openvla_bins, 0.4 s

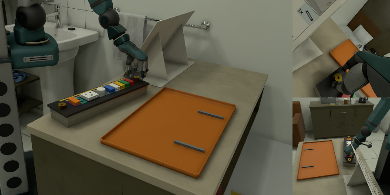R -37 -81 1128, -6 90 42, 94 20 -29, 12, tips 16 28 124, 15 66 125, 6 45 69. Base. Camera 475, 6 -90 -43

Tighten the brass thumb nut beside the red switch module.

128 128 128 128 128 128 20 114 134 128 141 123 128 128 128 128 128 128 128
